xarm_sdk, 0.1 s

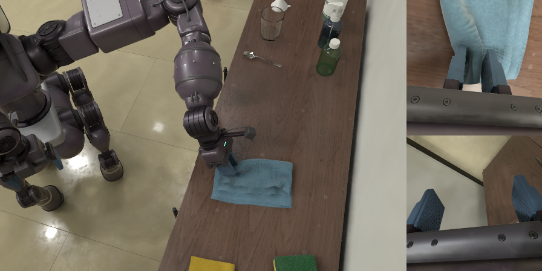R 587 75 956, 0 0 -100, 0 100 0, 94. L 749 518 826, 47 22 -86, 71 -66 22, 24. Camera 1108 295 1691, -48 20 -85, 47 88 -5
right.set_servo_cartesian([587.0, 74.8, 956.0, 179.8, 0.1, 179.9])
right.set_gripper_position(850)
left.set_servo_cartesian([748.8, 517.8, 826.4, 165.7, -27.8, 53.9])
left.set_gripper_position(216)

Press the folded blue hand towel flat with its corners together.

right.set_servo_cartesian([587.2, 75.4, 955.6, 179.8, 0.1, 179.9])
left.set_servo_cartesian([749.7, 518.4, 825.4, 168.0, -28.1, 52.3])
left.set_gripper_position(505)
